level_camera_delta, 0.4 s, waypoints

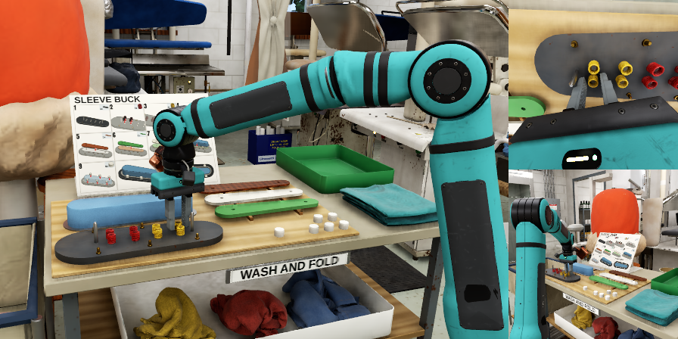R -155 444 1035, 0 100 0, -80 0 -60, 26. Base. Camera 490, 1 29 96, 100 -4 0

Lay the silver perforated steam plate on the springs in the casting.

R499470501500499500500 B500500500
